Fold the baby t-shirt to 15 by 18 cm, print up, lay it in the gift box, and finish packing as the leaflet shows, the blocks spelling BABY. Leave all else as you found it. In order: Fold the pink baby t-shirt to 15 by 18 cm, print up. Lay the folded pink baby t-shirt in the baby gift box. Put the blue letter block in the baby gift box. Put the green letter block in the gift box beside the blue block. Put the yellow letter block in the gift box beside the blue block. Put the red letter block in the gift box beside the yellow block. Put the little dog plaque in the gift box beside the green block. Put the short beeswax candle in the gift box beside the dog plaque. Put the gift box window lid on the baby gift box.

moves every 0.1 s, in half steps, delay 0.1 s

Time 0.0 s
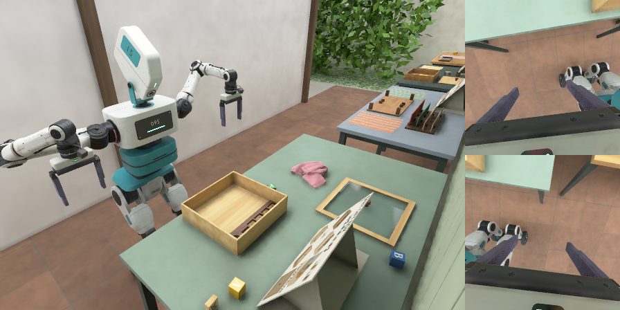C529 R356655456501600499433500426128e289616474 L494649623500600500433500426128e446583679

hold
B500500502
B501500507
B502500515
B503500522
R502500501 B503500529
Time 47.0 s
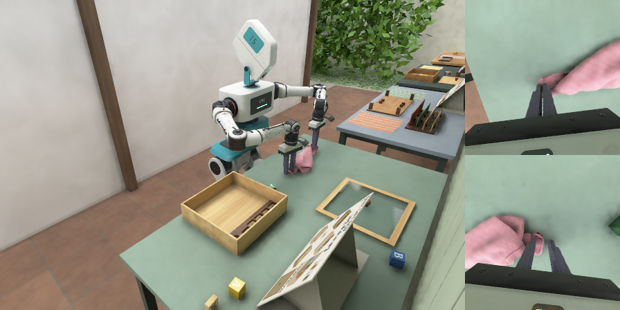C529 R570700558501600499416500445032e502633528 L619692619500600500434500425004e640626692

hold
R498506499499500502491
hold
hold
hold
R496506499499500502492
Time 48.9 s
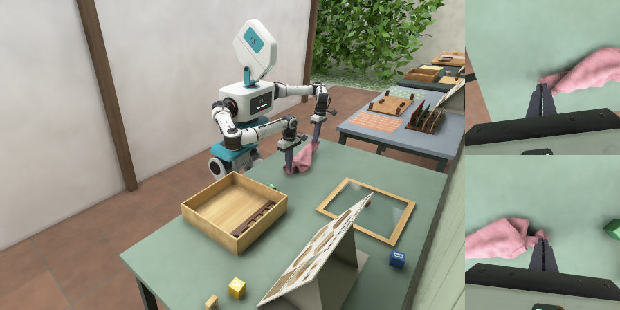C529 R570688557510599506421511439003e494629525 L620680619493599490434488426004e640624699

R497428497512488487500 L507438498486500513500
R497430497512488487500 L509438498486500513500
R501430496514490485500e470480496 L509438498486500513500
R503428497514494485500 L509436496484500512500
R503428495514496485500 L510434494484500514500
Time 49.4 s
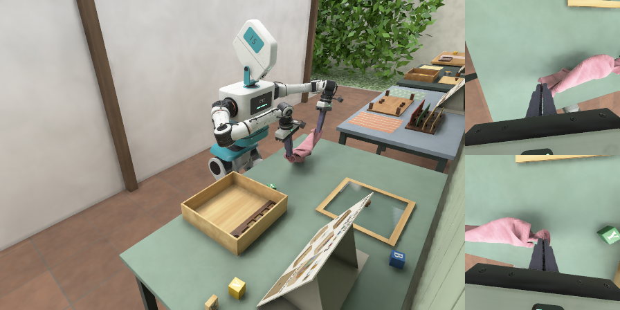C529 R570668556522596519431529434003e486623524 L622662618481595477437470428004e639620706

R504430493516496488500 L509432496486502515500
R506430491516496488500 L507432496486502515500
R506430491514496485500 L507432496484500512500
R505428491514496485500 L509430496484500512500e497488512
R503426490514496485500 L507430498484500514500e496482507
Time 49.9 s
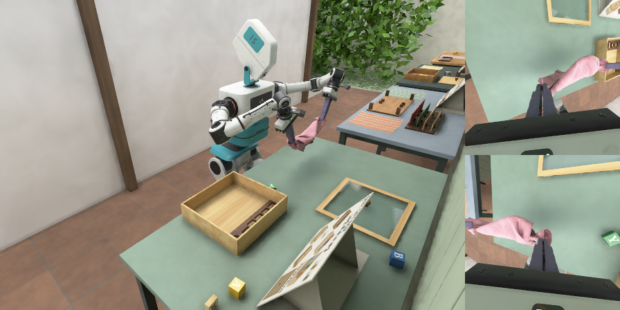C529 R572648554534588533439547437003e483621524 L624643617468588463442452435004e638618708

R502428492514496485500e494488500 L507432496486500515500e497486503
R503430495516496488500 L507434496486500513500e501496496
R505440497513496489500 L505446495487500509500e501496496
R506460500508498492500 L505466497492500508500e498494499
R504480499 L502482499e498496499
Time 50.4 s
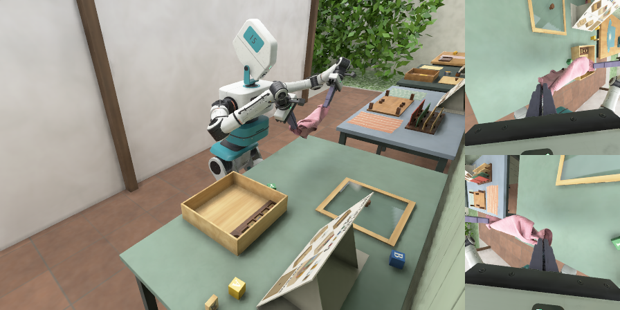C529 R573630553542578546448562442002e483618524 L626626616459578453448437442004e638615708

L500492500498500501500
hold
hold
hold
hold
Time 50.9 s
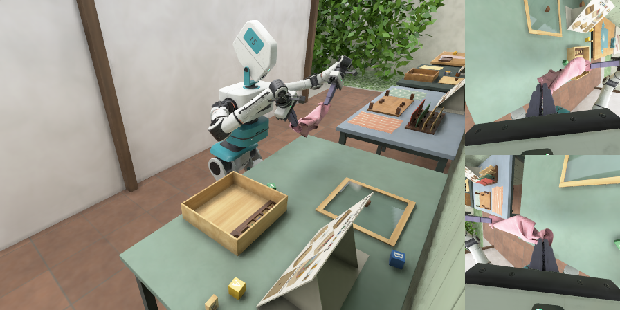C529 R573628553543578546448563442002e483618524 L626624616458576452449436443004e638615708

hold
R499500498
hold
hold
hold
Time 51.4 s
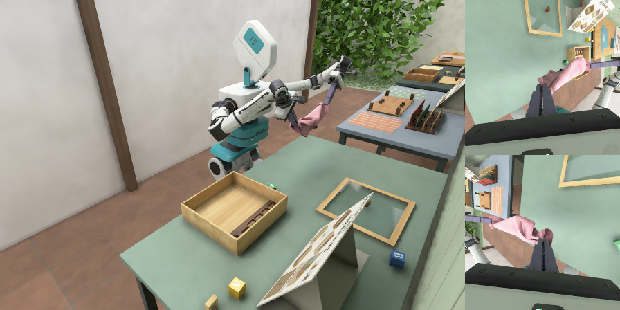C529 R573628553543578546448563442002e483618524 L626624616458577452449436443004e638615708

hold
hold
hold
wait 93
R499514504 L498514501
R498530506 L495532505502500499500
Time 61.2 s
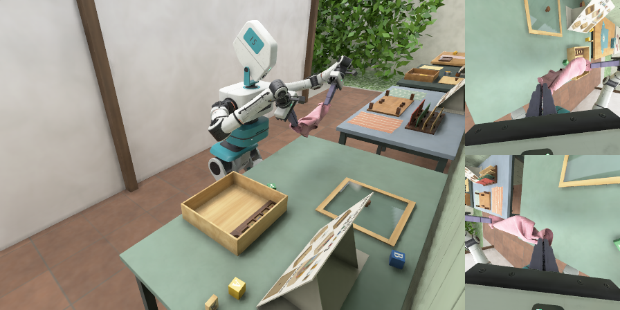C529 R573629553543578546448563442002e483618524 L626625616458577452449436443004e638615708

R497546505498500501500 L494548507
R493554504495500503500 L492558508503498497500
R492558508 L489564510505498497500
R491560510497500503500e475516500 L489564510505500497500
R491562510497500503500 L490564508505500497500
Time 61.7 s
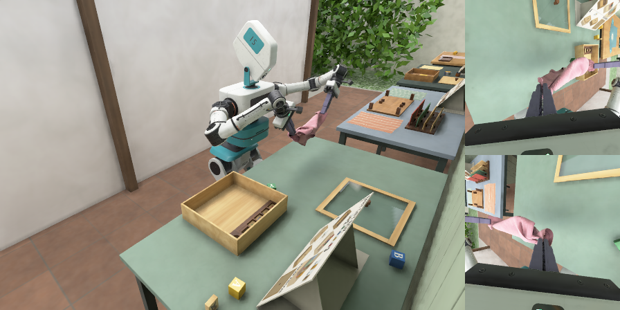C529 R571644555541580544447560441002e477624524 L624641618460580454448439440004e636621715

R493560511497500503500 L490562508505500497500
R498560506495498505500 L496562501505500495500
R507558498495500505500 L503560495505500495500
R515558490494500507500 L513558489506500493500
R520558480492500506500 L521558483508500494500
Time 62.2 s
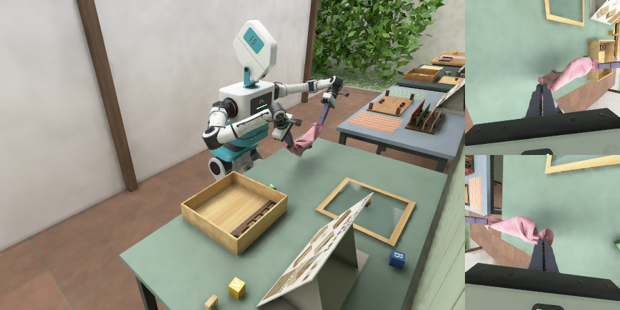C529 R572661555537584541444555438002e477629524 L624659618464584459445445437004e636625716

R525558476490500506500 L527558478508500494500
R528558474490500506500 L527558476508500492500
R527556476492500508500 L529556479508500492500e508504471
R527554476492502508500 L529554479506500491500
R531552475490502506500 L530550475506500491500
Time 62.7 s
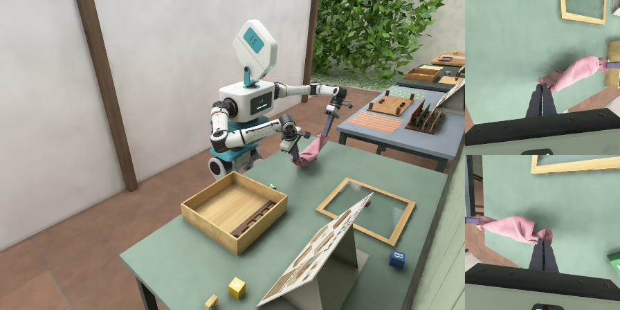C529 R579677549531589534441546434002e486633525 L631675612469589465442454433004e638628707

R537546471491500504500 L532546473508498492500
R540540467493500504500 L535540470506498493500
R542534466495500505500 L535538468503500495500
R543532462495500505500 L535532468503500495500
R544530460493502502500e549496511 L538530467503500495500
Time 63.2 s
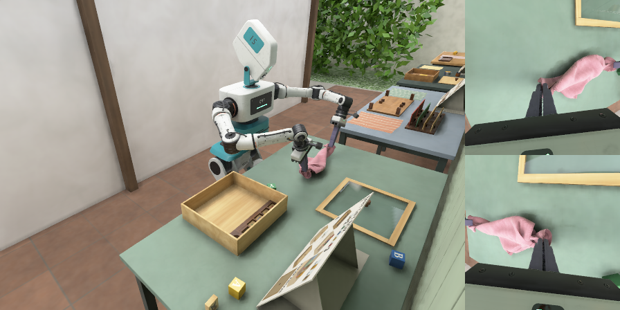C529 R590688539526592529439539431002e499635527 L641686603474592471440460431004e640631695

R544530460493502502500 L538528467503500495500
R544528460495500503500 L537528469505498495500
R535522468495500503500 L530524473503498495500
R525514478 L520516480501500496500
R513506489 L510506492
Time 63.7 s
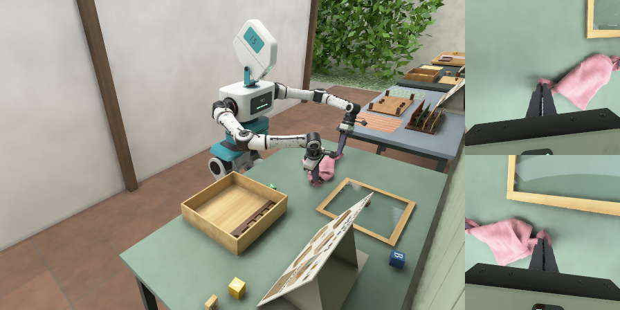C529 R601695530524594526438535430002e512635531 L649693595477594474438465430004e639633683

L504500499501500498500
L500500500
hold
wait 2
L500500500500500500521
hold
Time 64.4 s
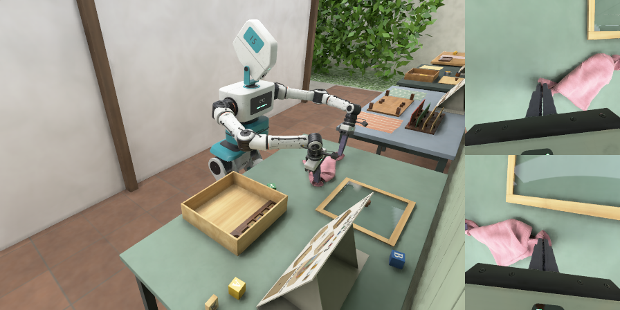C529 R601695530524594525438535430002e513635532 L649693595477594474438465429004e639633683

hold
hold
hold
hold
L499490502502502499505
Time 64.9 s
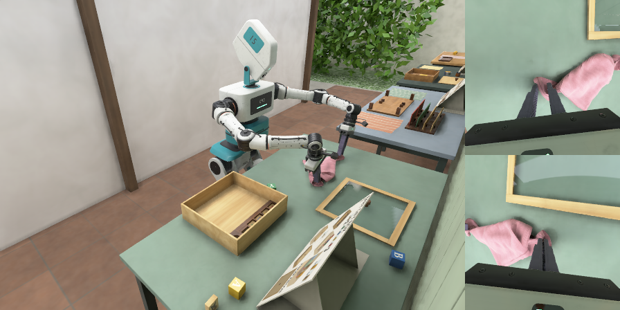C529 R601695530524594525438535430002e513635532 L650693595477594474438465429025e639633683

L498472506505506497500
L492458508506510493510
L483450508509514490500
Re500500500 L468454504511520489500e500466484
L448470494509524488500e499470479
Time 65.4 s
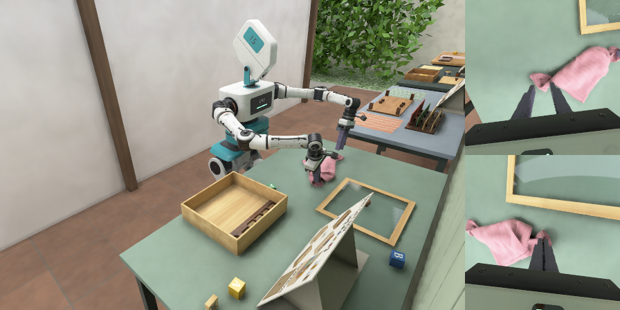C529 R601695530524594525438535430002e513635532 L645682597482597483428475435040e640626680

L435486487507526488500
R500500500 L429492481507528489500
L425494480507528489500
L424496482507528488500
L426496482507528488500
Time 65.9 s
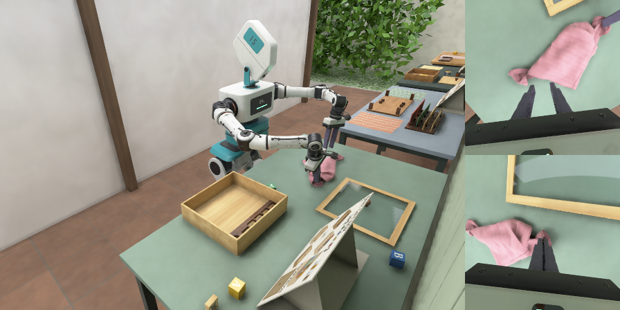C529 R601695530524594525438535430002e513635532 L626680593491599493411489455040e638622671

L426494482507528489500
L428500483506526491500
L432510484505526491500
L438526483504524493500e482500458
L444544485502520499500
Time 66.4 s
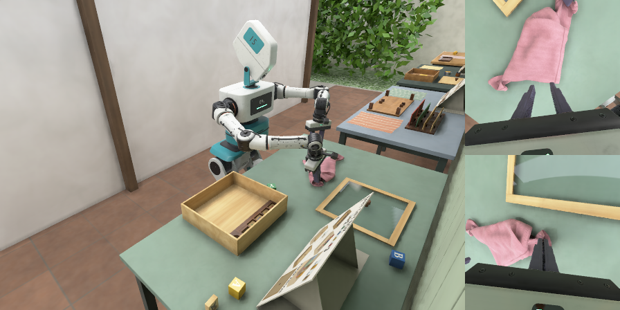C529 R601695530524594525438535430002e513635532 L607682588500600500402500479040e633621658

L454548486500516500500
L467542491499512502500
L481526495499506502500
L492510498
L498502499498502499500
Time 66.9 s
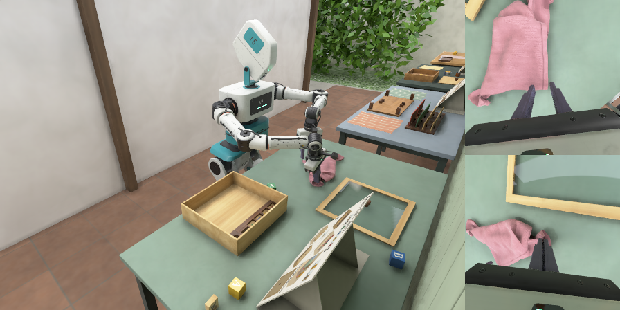C529 R601695530524594525438535430002e513635532 L599691586500600500401500488040e631625653

L500500500
L500500500500500500500
L500506500
L499520502
L501532504
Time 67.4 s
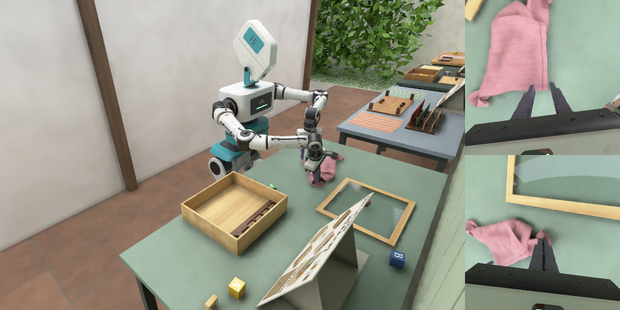C529 R601695530524594525438535430002e513635532 L599693586500600500401500489040e631626654

L501534504
L499524502
L499510502
hold
hold
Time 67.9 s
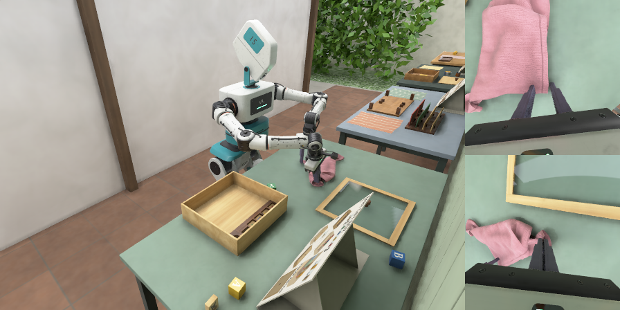C529 R601695530524594525438535430002e513635532 L599699587500600500401500489040e631629654

hold
L500502500
L500504500
L500504500500500500492
hold
L500502500
hold
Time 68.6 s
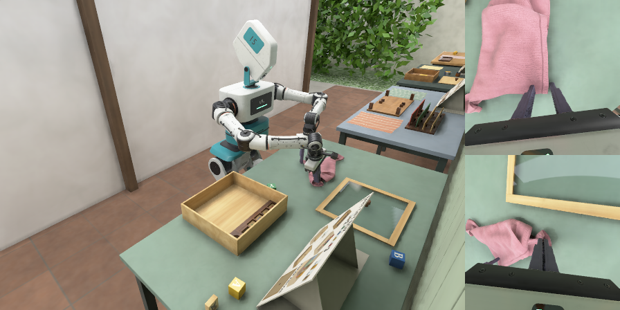C529 R601695530524594525438535430002e513635532 L599699587500600500401500489037e631630654

hold
L500504500
L500504500500500500490
L500506500500500500490
hold
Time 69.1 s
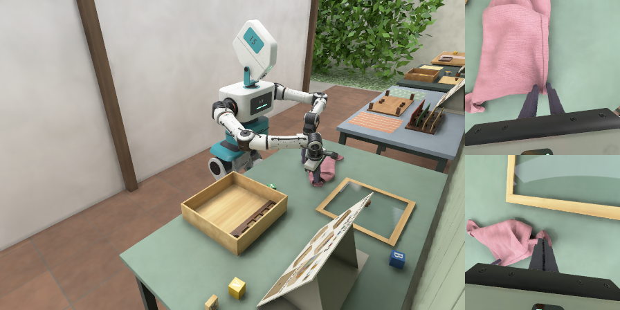C529 R601695530524594525438535430002e513635532 L599699587500600500401500489022e631630654

hold
L498506501501500502490
L498506501501500502490
L498506501500500500503
hold
L500508500499500502495
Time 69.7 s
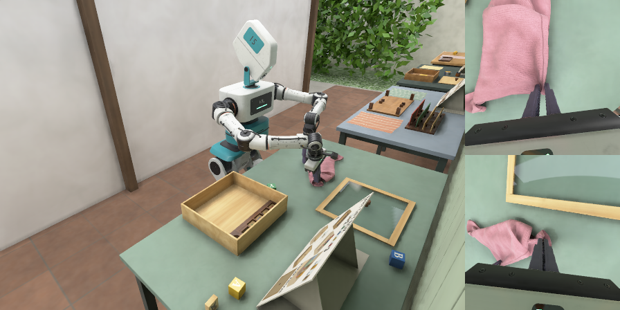C529 R601695530524594525438535430002e513635532 L599699587501600500401501489013e631630654

L500506500501500502500
hold
hold
hold
hold
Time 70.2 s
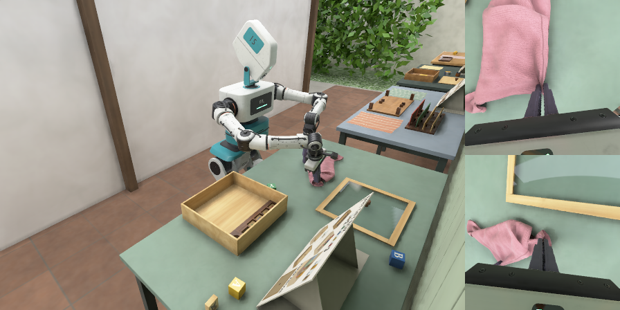C529 R601695530524594525438535430002e513635532 L599699587500600500401500489007e631630654

L499508502500500500495
hold
L499506502
hold
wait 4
R495498503 L503494505502502501500
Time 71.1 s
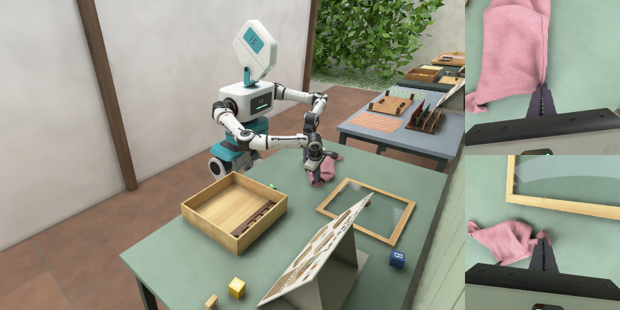C529 R601695530524594525438535430002e513635532 L599699587500600500401500489003e631630654

R490496508 L506478508502506501500
R484492514499500502500 L510460509499508502500
R478488519 L512448509499510502500
R476488519 L515442512500512500500
R476490519 L515442512500512500500
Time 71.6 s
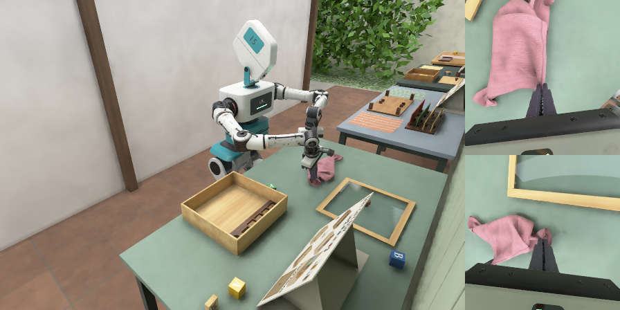C529 R596692533524594524437534430002e507635529 L602688590500600500400500497003e633625658

R476488520e473492491 L515442512502512501500
R473488522 L514442510502512501500
R471490521 L516442510500512500500
R471492521499500502500 L520444512500512500500
R471494521 L520444512498514501500
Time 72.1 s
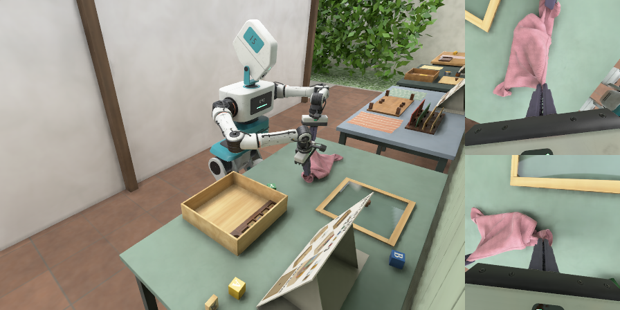C529 R589689539523594524437533430002e499634527 L607672593499600500400499509003e634617661

R469496523 L518446511495516503500e506472524
R468498527 L522448512491518502500
R468498527 L524448511489522503500
R467500530 L526448511488522505500
R462500535 L526448511488522505500
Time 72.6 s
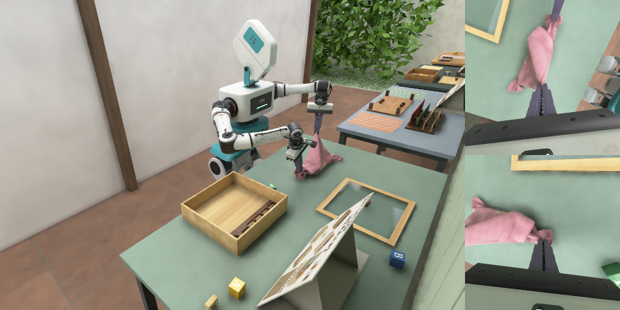C529 R580689547523594524437533430002e491635525 L613657597495600491404498527003e637612670

R459500537 L525448513487522503500
R459500537e464496496 L525448513487522503500
R459500537e466492497 L525448513488522505500
R462502533 L525450513488520505500
R470502527 L522458510491516504500
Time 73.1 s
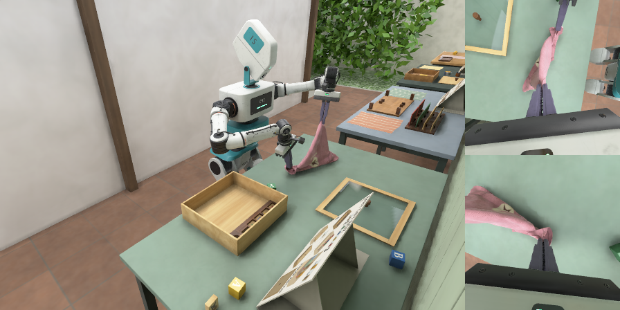C529 R569689557523594524437533430003e481634525 L621642600488597481412498547003e638610678

R479500517 L514470508493512502500
R490500508 L507486504
L504496501498502499500
hold
R500500500
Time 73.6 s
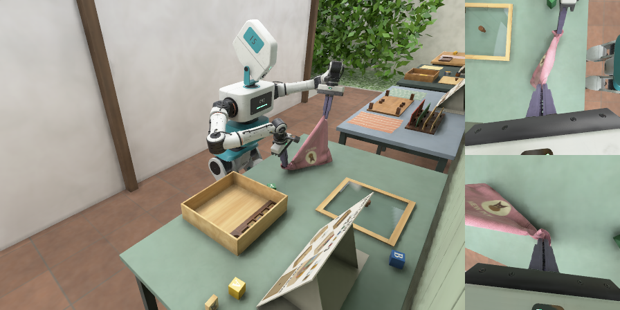C529 R566689559523594524437533430003e479634525 L623638601486597478415499552003e638609680

hold
hold
hold
hold
hold
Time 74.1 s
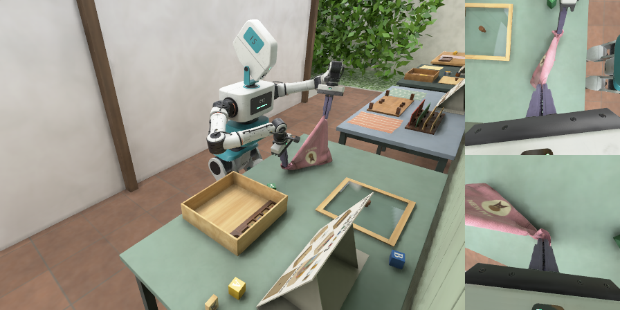C529 R566689559523594524437533430003e479634525 L623638601486597478415499552003e638609680

hold
hold
hold
R495500503 L490496508500504500500
R490500508 L479490517500508500500e498482514
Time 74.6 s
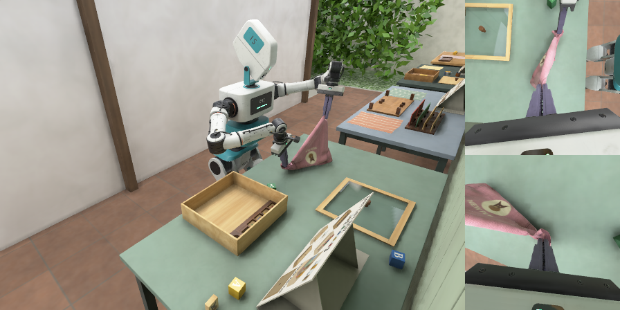C529 R565689560523594524437533430003e479634525 L622638602486597478416499554003e638609680

R487498511 L466482528500510500500e497472526
R484498514 L456478534500512500500e498478524
R482500514 L455480536500514500500
R482502514 L460486535502516501500
R485504510502500501500 L472496526502514501500
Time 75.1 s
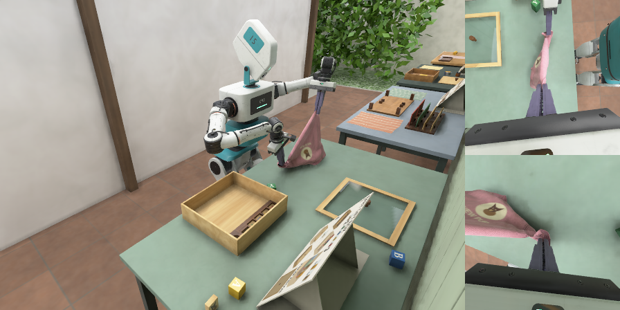C529 R561689563523594524437533430003e475634525 L612633611484597480422500563003e638605686

R490506508 L486508515502510501500
R492508506 L504526501505506497500
R495512503 L521538491505502495500
R496512501 L531546485505500495500
R498512499 L536548483505500495500
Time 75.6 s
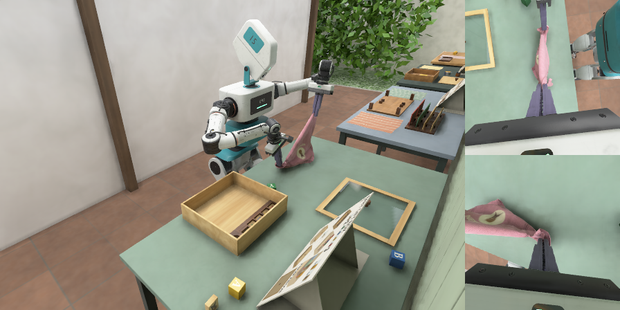C529 R559691565523594525437534430003e473635525 L614641611486598485425499566003e638608685

R500510500 L538546481505500495500
R500510500 L539544479503500495500
R501508498 L537544477503500495500
R501506498 L536544474503500497500e500510485
R501506498 L536544472503500497500
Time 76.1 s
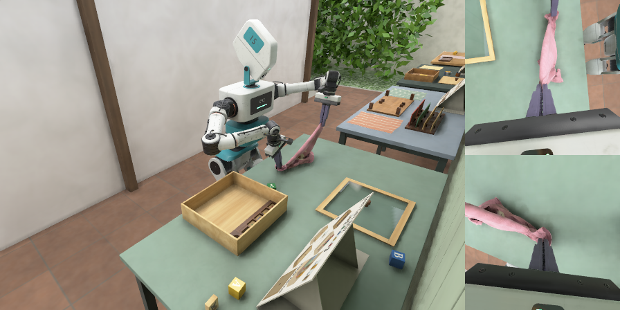C529 R559694564523594525437534430003e473636525 L624654605489599490425499566003e639612680

R501506498 L534544472501500496500
R501506496 L533546471501500496500
R503506497 L534546472503500497500
L536544472503500497500
R502504499 L536544472503500495500
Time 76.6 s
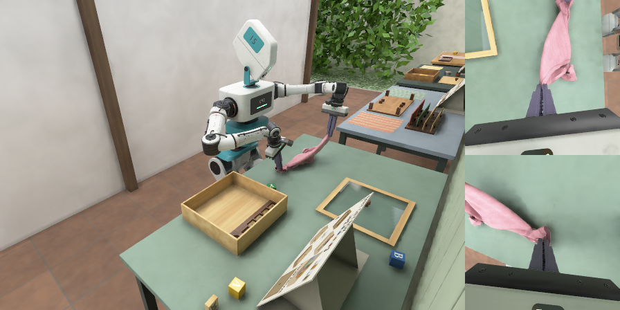C529 R560695564523594525437534430003e473636526 L634666597491599493425498566003e638617673

R502504499 L534546472
R501504498 L531548471501500496500
R501504498 L528550472503500495500
R501504498 L525550476503500495500
R502502499 L523552477503500495500e489512470
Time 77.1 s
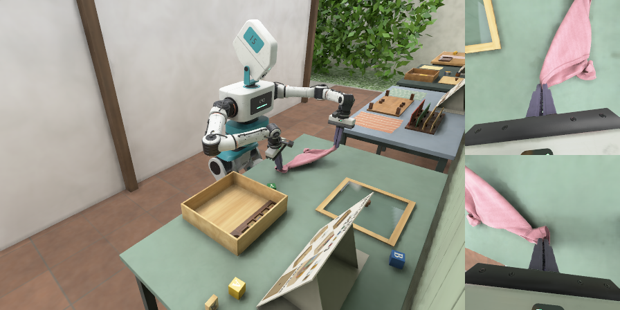C529 R560696563523594525437534430003e473637526 L642680589495600496425499566003e636622664

R502502499 L521554477503500495500
R503502497 L520554479503500495500
L520554480503500495500
R502502499 L517542484503500495500
L511530489
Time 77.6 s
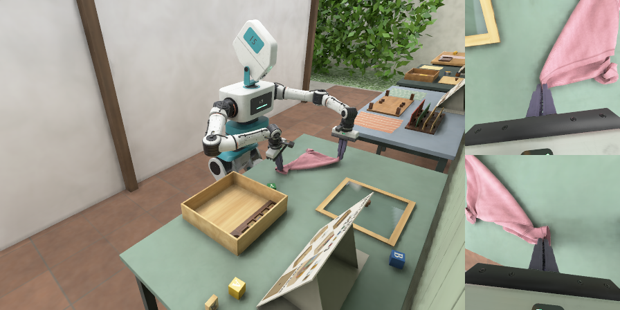C529 R561697563523594525437534430003e474637526 L648694584499600501425499566003e632627655

R500502500 L508514494
hold
hold
hold
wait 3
R500502500e496494501 L500502500e501504498
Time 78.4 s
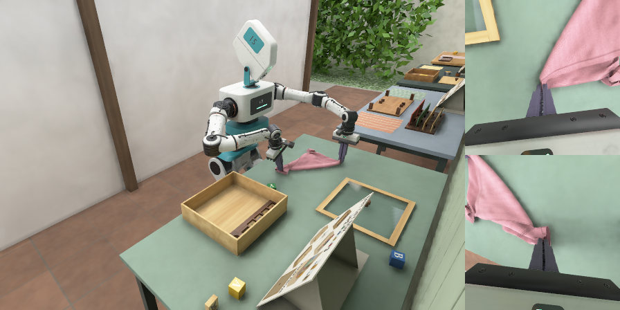C529 R561697563523594525437534430003e474638526 L649696583499600500425499566003e631628654

Re498490501 Le499498502
Re498486501 Le498490499
Re498484501 Le498488499
Re498482501 Le498484499
Re497478503 Le498482499
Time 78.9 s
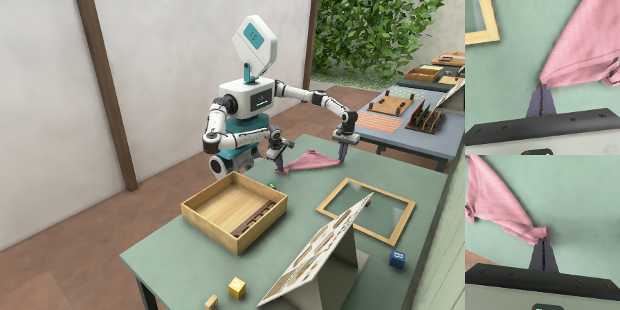C529 R561697563523594525437534430003e473634526 L649696583499600500425499566003e631625654

Re497474503 Le497480497
Re497474503 Le497480497
Re497476503 Le497482497
Re499480502 L500500500e497482497
Re499482502 Le497484497
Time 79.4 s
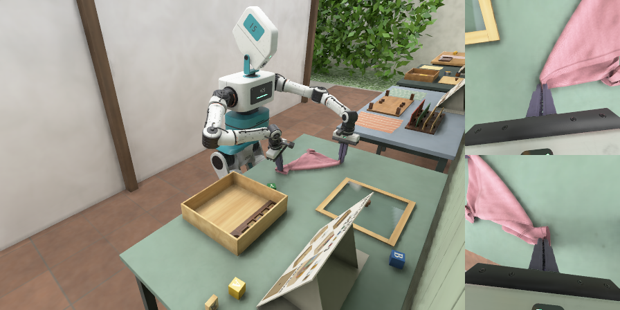C529 R561697563523594525437534430003e473627527 L649696583499600501425499566003e629620653

Re498486501 Le496488499
R500498500 L500498500
hold
hold
hold
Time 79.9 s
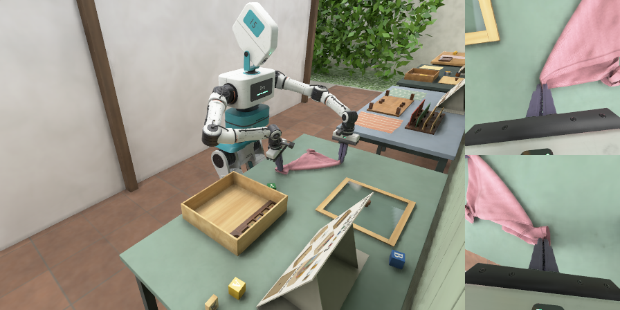C529 R561697563523594525437534430003e473625527 L649696583499600500425499566003e629618653

hold
hold
R500500500500500500522
hold
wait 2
R500496500498498499505
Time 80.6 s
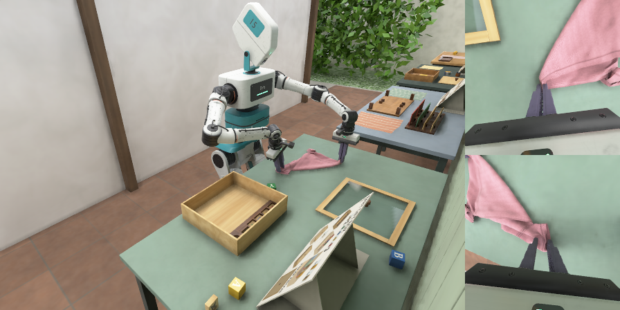C529 R561697563523594525437534430029e473625527 L649696583499600500425499566003e629618653

R499484498496492501500
R499472498495486503500
R496464499492478506500
R494462498488470507506
R496468499486468505500
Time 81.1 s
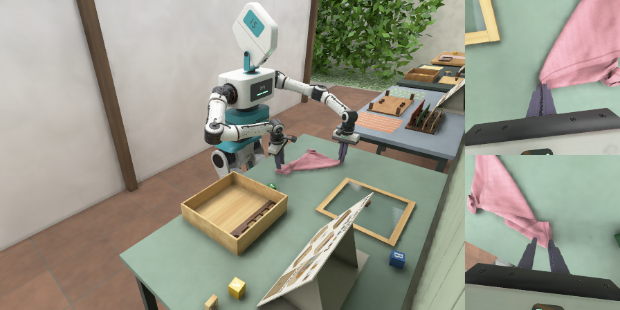C529 R560690562516596521449526418036e478622526 L649696583499600500425499566003e629618653

R499476502485468502500e528478495
R501482502484470498500e525482498
R505482505483470495500
R506484508483470495500
R508486510483470495500
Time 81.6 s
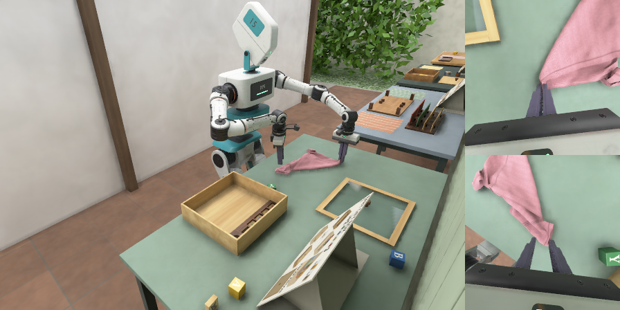C529 R561684563513599510477513404036e485618525 L649696583499600500425499566003e629618652

R511488513483470495500
R511488513483470495500
R511492513483470495500
R511494513483470495500
R511494511483470495500
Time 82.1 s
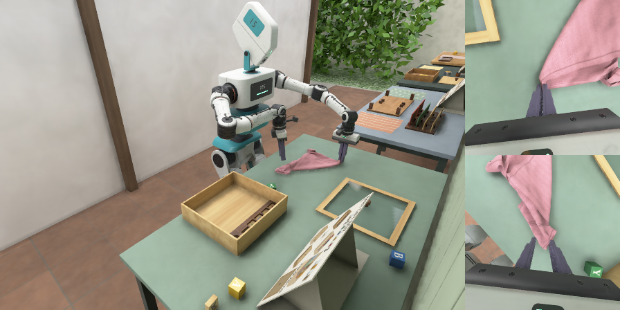C529 R565681567517599497506496400036e492616526 L649696583499600500425499566003e629618652

R510494509483470495500
R508494508483470495500
R510492511483470495500
R511492511483472495500
R510494511485472496500
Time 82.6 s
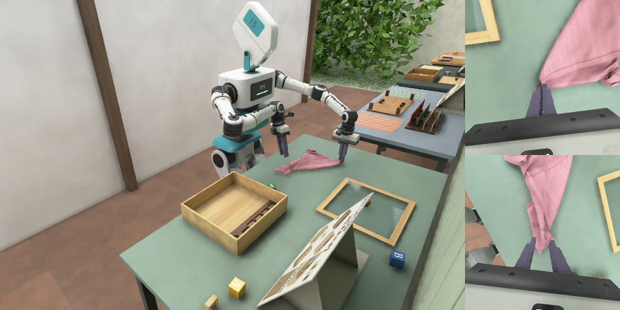C529 R568678570523596486534478408036e499615527 L649696583499600500425499566003e629618652

R511494511485470496500e523486506
R513494512483470495500
R513496514483470495500
R513498514483470495500
R513500514483470495500
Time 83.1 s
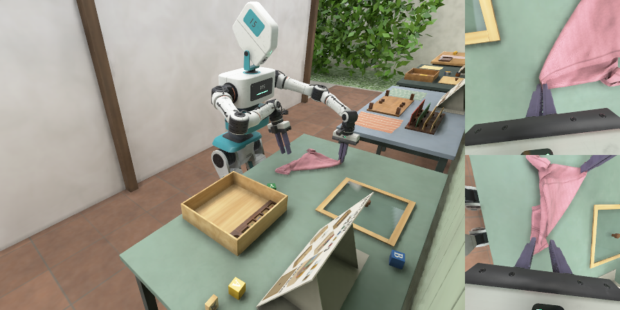C529 R572677574534591478559461429036e505612528 L649696583499600500425499566003e629618652

R513500514483470495500
R513502512483470495500
R514502510483470493500
R516504510486472490500
R516508510487474486500
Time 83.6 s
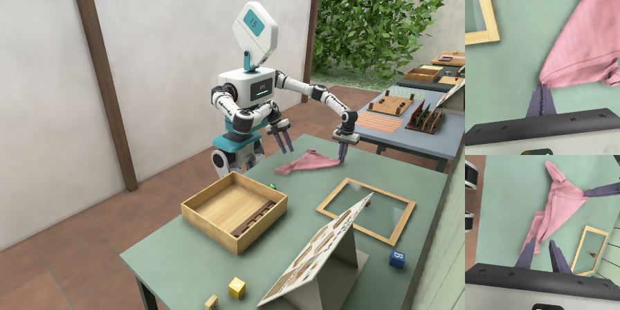C529 R576677578545586475572449453036e509612530 L649696583499600500425499566003e629618652

R516510509489474480500
R516510509492476477500
R516512510494476476500
R516514509494476476500
R516518509492476475500
